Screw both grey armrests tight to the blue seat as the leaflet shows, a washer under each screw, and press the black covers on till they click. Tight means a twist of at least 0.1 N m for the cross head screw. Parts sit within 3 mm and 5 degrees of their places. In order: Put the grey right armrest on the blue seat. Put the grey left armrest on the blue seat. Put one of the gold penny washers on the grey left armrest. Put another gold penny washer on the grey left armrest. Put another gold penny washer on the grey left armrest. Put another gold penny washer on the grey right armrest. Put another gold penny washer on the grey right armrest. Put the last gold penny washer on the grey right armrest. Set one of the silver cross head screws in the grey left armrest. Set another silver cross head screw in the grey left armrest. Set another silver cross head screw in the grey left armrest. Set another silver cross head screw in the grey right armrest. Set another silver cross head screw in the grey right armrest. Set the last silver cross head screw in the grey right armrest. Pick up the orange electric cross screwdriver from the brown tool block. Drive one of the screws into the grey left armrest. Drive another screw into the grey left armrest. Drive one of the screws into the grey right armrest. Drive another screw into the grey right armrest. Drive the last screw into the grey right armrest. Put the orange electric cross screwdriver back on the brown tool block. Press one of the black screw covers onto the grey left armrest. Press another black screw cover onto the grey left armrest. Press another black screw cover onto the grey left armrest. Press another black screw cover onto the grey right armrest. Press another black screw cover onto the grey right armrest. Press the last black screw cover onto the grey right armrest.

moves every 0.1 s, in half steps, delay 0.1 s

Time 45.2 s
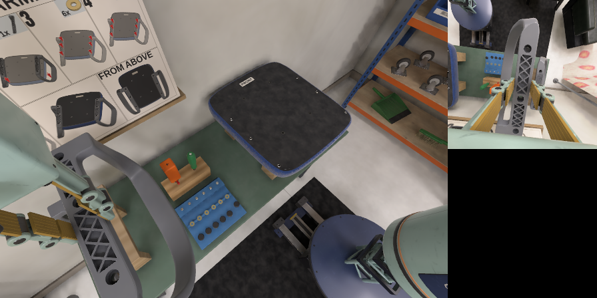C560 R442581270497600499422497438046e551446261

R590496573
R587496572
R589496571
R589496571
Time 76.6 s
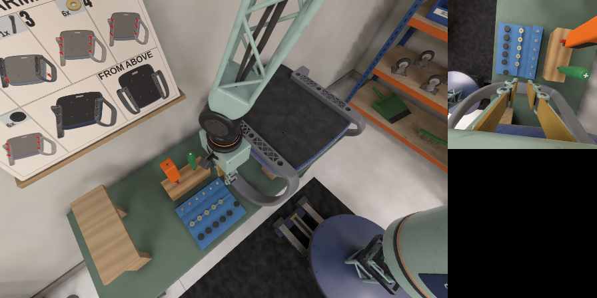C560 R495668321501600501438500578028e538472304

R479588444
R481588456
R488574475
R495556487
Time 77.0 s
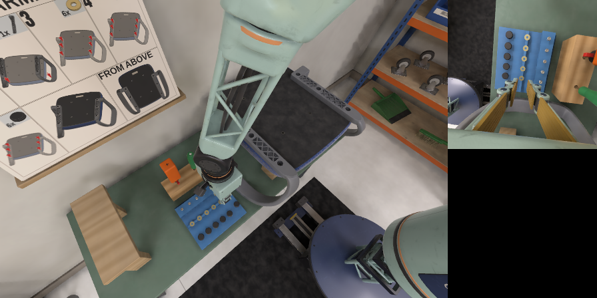C560 R491686310501600501438500578028e525487298

R500530496
R500510500
hold
hold
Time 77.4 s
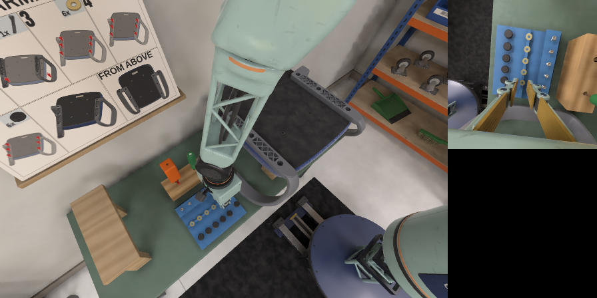C560 R491692309500600500438500578028e522494298

R500512500
R499522498
R499526498
R500518500
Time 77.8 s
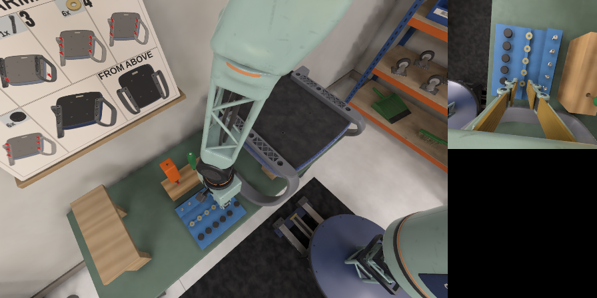C560 R491695309500600500438500578028e521496299

R500508500
hold
R500500500
R498500501500500500485
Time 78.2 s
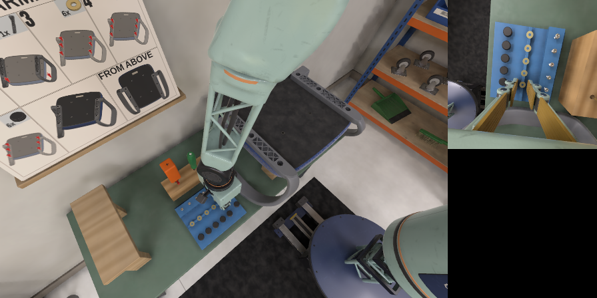C560 R491696309499600500438500578028e520498299

hold
R500500500
hold
hold
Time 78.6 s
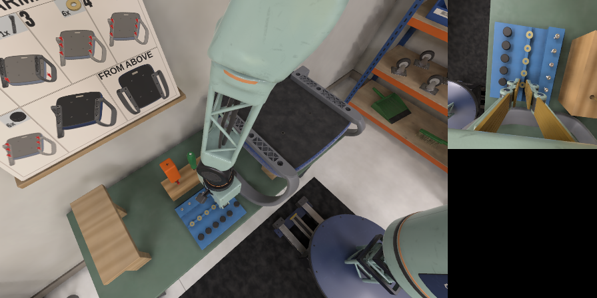C560 R491696309500600500438500578017e520498299

hold
R501476502500500500495
R504448505
R512420519
R521412533
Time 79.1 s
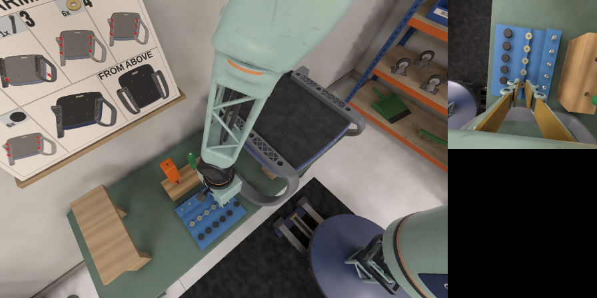C560 R491691309499600500438499578017e522493299

R529406542
R533404547
R532406550
R534404551
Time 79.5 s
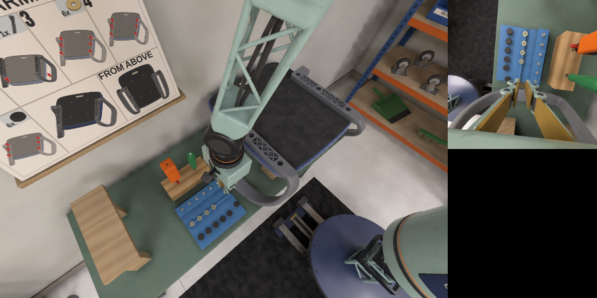C560 R496672317498600500438499578017e535476302

R535406553
R533404554
R534408556
R539414558
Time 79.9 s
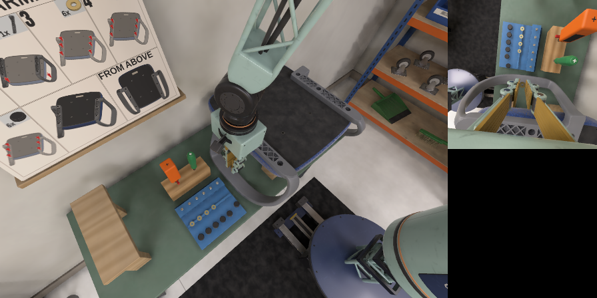C560 R503651328498600500438499578017e550460306

R546440570
R552466581
R550496581
R543514569
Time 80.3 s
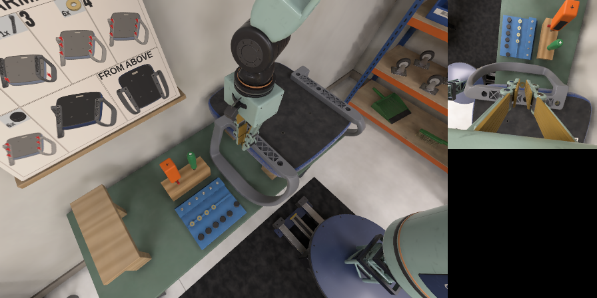C560 R513638343498600500438499578017e563450312

R528530545
R513534523
R504524509
hold
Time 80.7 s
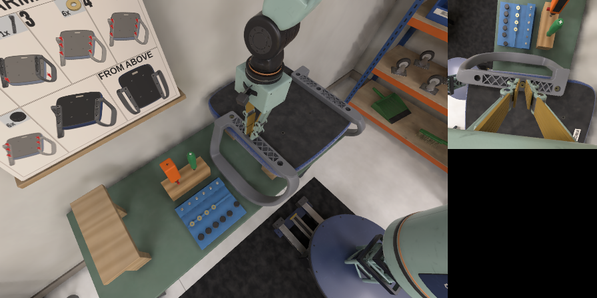C560 R519642353499600499438500578017e565454321

hold
hold
R500502500500500500515
R500500500500500500507
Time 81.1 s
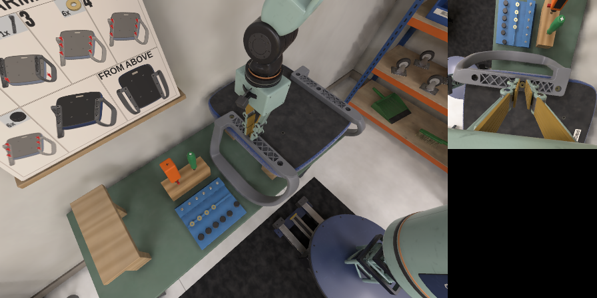C560 R519643353500600500438500578017e564455321

R500500500
hold
hold
hold
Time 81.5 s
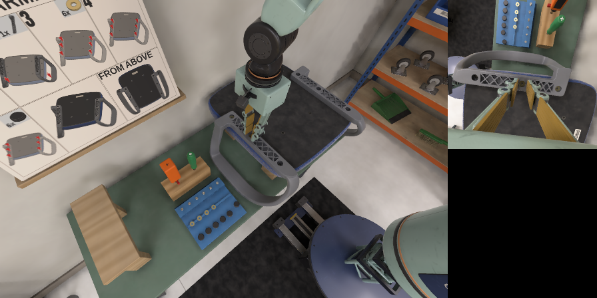C560 R519643353500600500438500578024e564455321

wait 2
R499482496
R494468490500500500504
R481468473
R468482455
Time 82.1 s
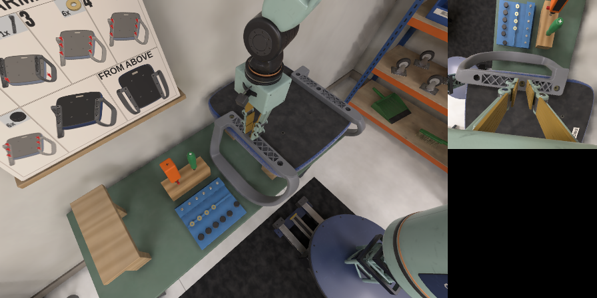C560 R519640352499600500438499578024e565452319

R454494434
R447504424
R448530426
R454552434
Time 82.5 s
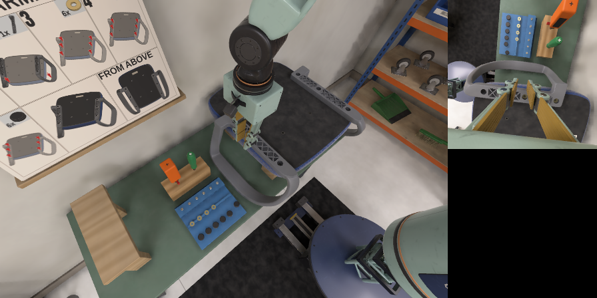C560 R510638340500600501438499578028e561451310

R458570441
R460578440
R461580442
R462580444
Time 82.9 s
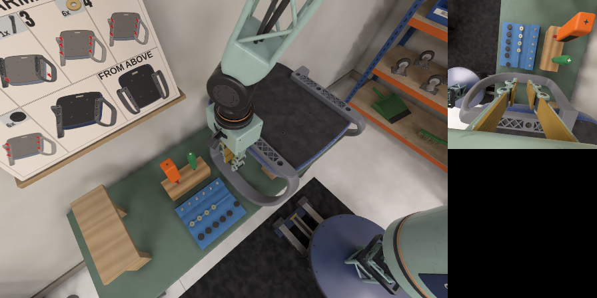C560 R501651327501600501438500578028e547461304

R462582444
R464582445
R464582445
R465580447
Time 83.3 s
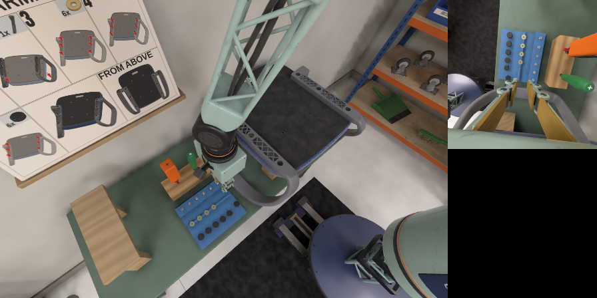C560 R492668315501600501438500578028e534475298

R469580452
R475578462
R483566479
R493552492
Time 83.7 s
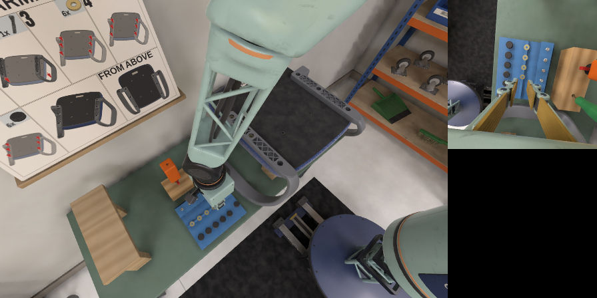C560 R486685305501600501438500578028e523489293

R500528500
hold
R500500500
hold
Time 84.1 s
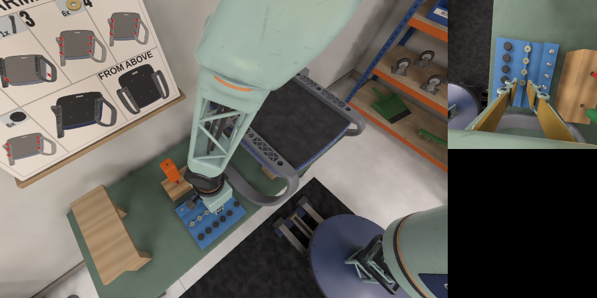C560 R485692303500600500438500578028e520495293

hold
hold
R500510500
R498520501
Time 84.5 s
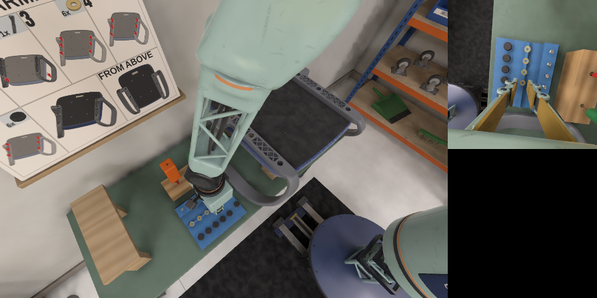C560 R485692303500600500438500578028e520495293

R498524501
R498516501
R500508500
hold
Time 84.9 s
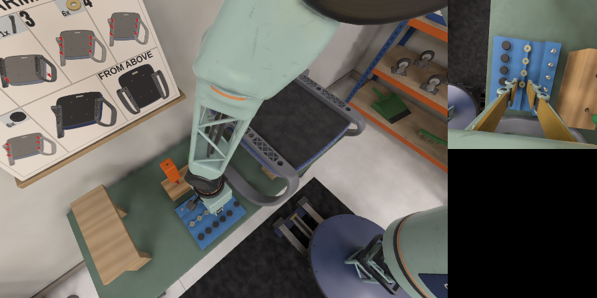C560 R484696303500600500438500578028e518499293

hold
R500500500500500500485
hold
hold
hold
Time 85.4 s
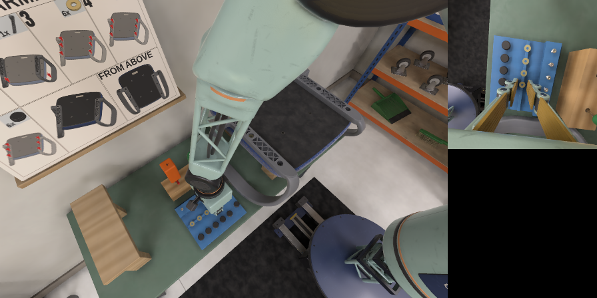C560 R484696303500600500438500578026e518499294

hold
hold
R500500500500500500495
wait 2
R502478499
R507454502
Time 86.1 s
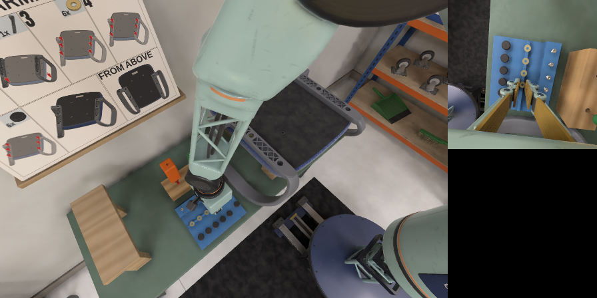C560 R484696303500600500438500578017e518499294

R521430509
R536422516
R550416519
R559416520
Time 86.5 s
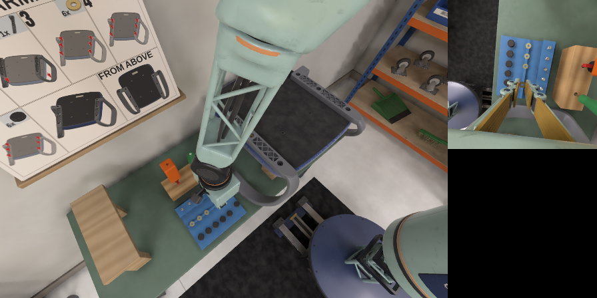C560 R490681306498600500438499578017e524487294

R561418524
R561418524
R562418523
R562418523
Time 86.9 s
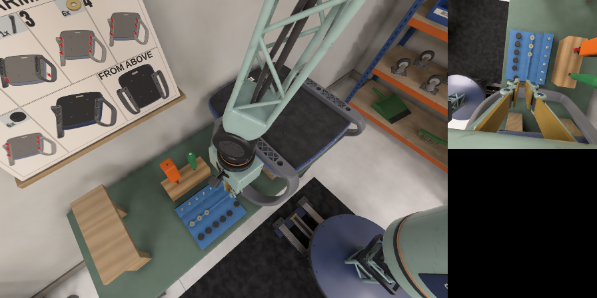C560 R503664311498600500438498578017e537469297

R562416523
R561418526
R564422527
R571428529
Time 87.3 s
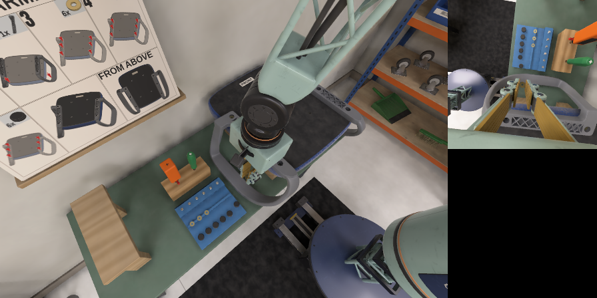C560 R516646316498600500438498578017e553453299

R583452533
R589480537
R580506536
R566518528
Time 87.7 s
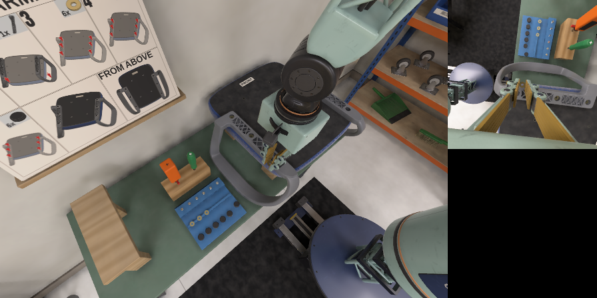C560 R533638323498600500438499578017e568442303

R542528516
R520532507
R507524502
hold
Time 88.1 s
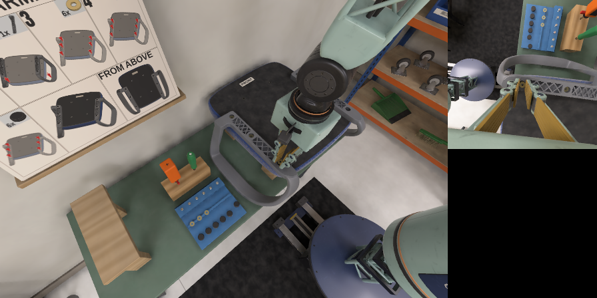C560 R541643326499600500438500578017e569444309

hold
hold
R500500500500500500515
R500500500500500500507
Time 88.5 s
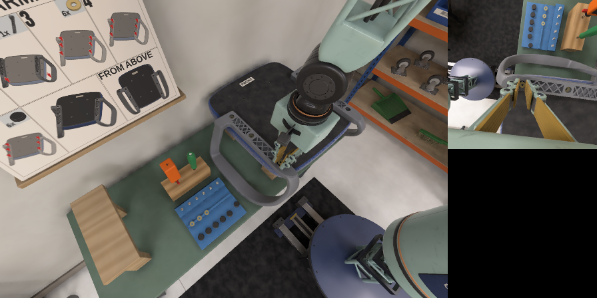C560 R541644326500600500438500578017e568445309

hold
hold
hold
hold
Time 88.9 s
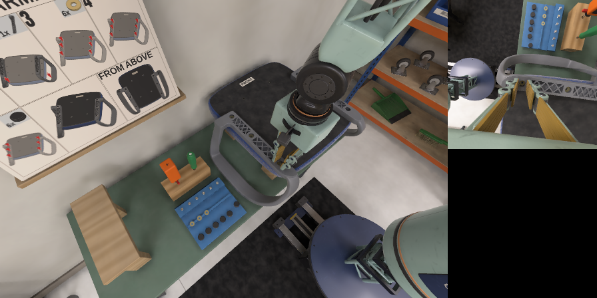C560 R541644326500600500438500578024e568445309

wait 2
R495482498
R487466494500500500504
R466466483
R443482475
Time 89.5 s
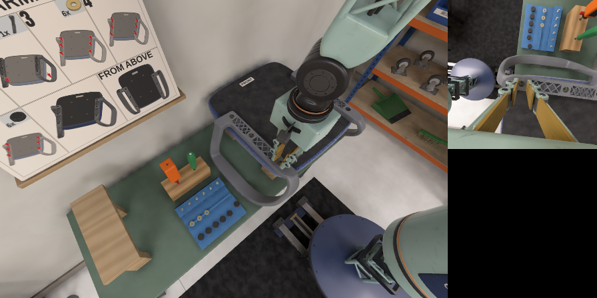C560 R540640326500600500438500578024e570443307

R420498464
R410512460
R410536460
R417556463
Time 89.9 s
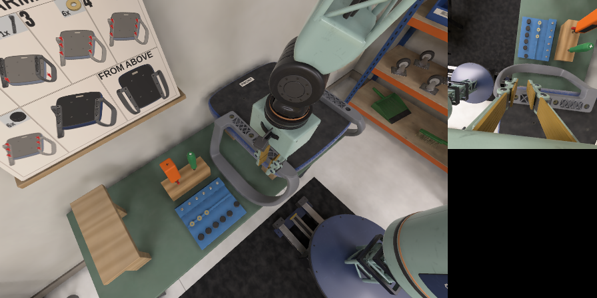C560 R525638319501600501438500578028e563444299

R425568466
R428574468
R430576469
R428576468
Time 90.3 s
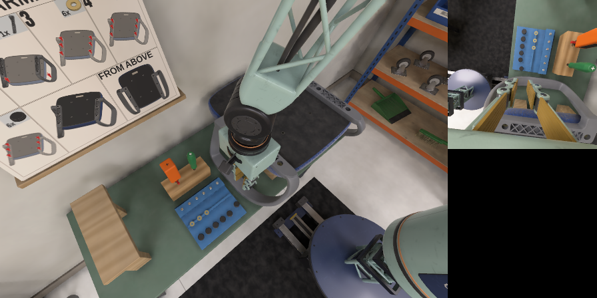C560 R508652311502600500438501578028e547458295

R426576468
R428578470
R428578470
R430578469
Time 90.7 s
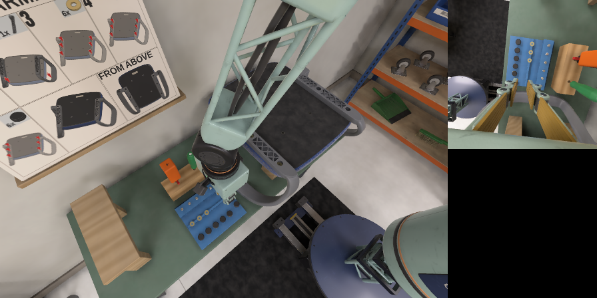C560 R493668305502600500438501578028e532474291

R438580472
R451580478
R467570487
R485554493
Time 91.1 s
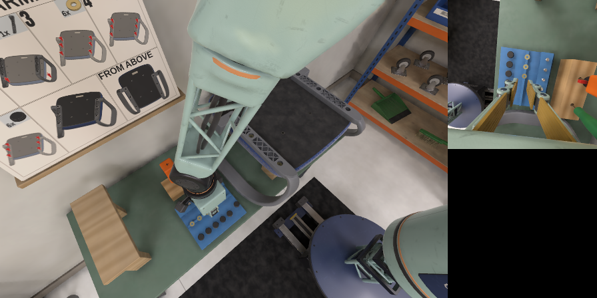C560 R480684299502600500438501578028e521490287

R496528500
R500510500
hold
hold
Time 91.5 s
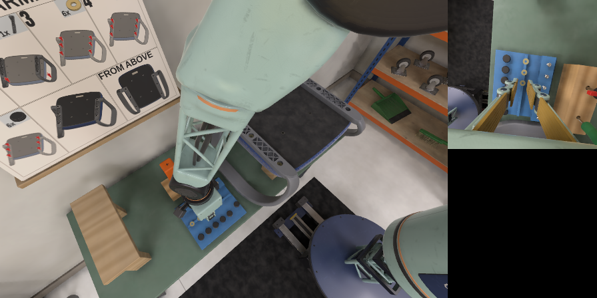C560 R478692298501600500438500578028e517497287

R499512503
R499522503
R498526501
R498516501
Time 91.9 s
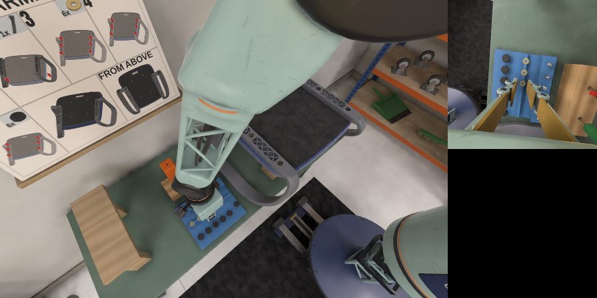C560 R478694298500600500438500578028e517499288

R500510500
hold
hold
R500498500500500500485
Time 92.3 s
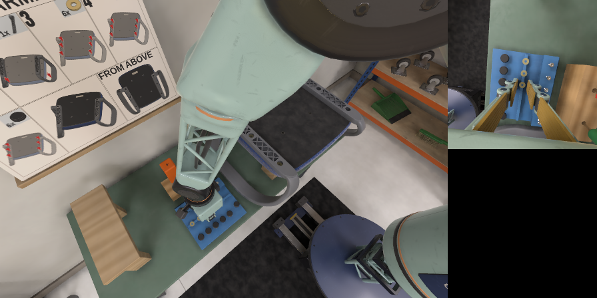C560 R478697298500600500438500578028e516501288

hold
hold
hold
hold
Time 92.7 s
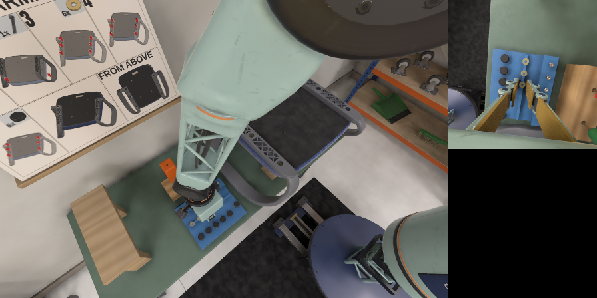C560 R478696298500600500438500578018e516501288

hold
R500500500500500500495
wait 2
R501476502
R505450507
R517428523
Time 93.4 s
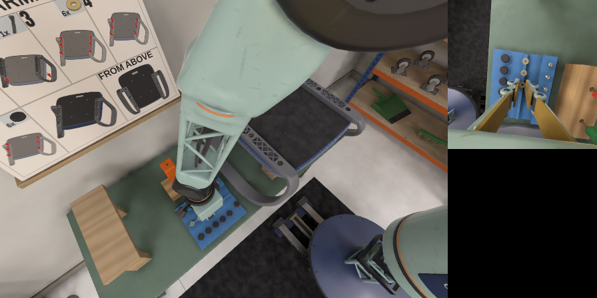C560 R478693298499600500438499578017e516499288

R531422542
R540418553
R544418558
R545420562
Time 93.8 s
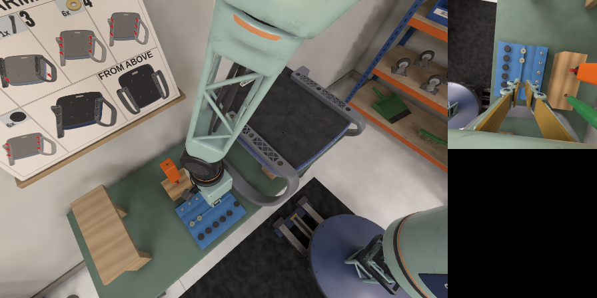C560 R484676307498600500438499578017e526484293

R545418562
R545418562
R543418563
R546420564
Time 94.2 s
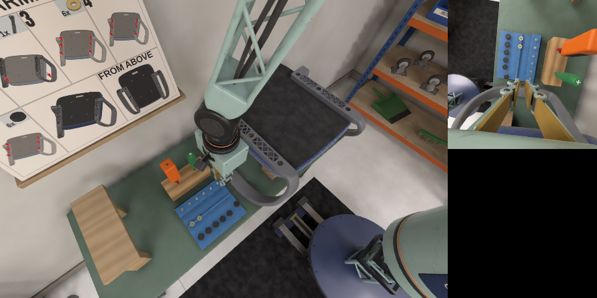C560 R494659320498600500438499578017e539469301

R548420565
R550426571
R554436574
R557454581
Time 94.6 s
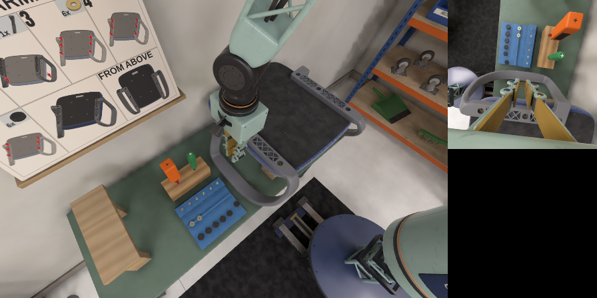C560 R504643335498600500438499578017e554456307

R561466586501500497500
R562482590
R565492591
R565500591
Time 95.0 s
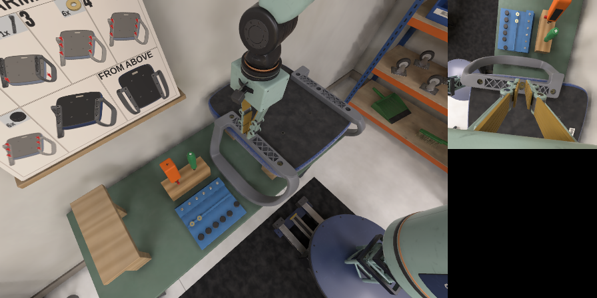C560 R517636353498600499437500578017e566450317

R567502590
R567504592
R568506594
R568506594
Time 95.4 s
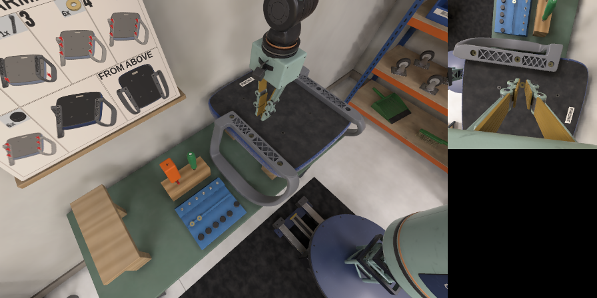C560 R531636372498600499437500578017e575451329

R565506593
R565504591
R567504590
R567504590
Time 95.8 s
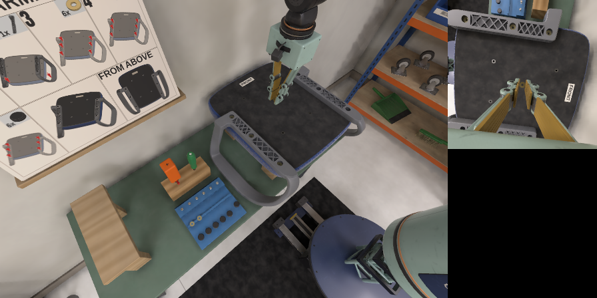C560 R545637391498600499437500578017e585453342

R565504593
R565504593
R567504592
R567504592
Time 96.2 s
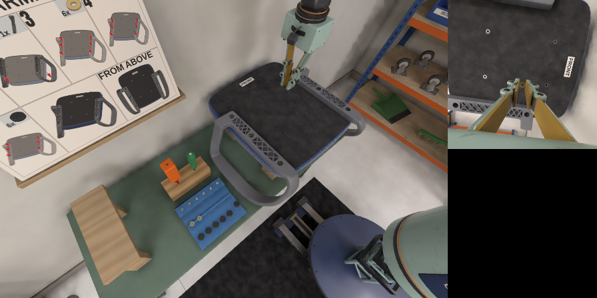C560 R559638411499600499437500578017e595456353

R564506589
R556508579
R544512565
R527524543
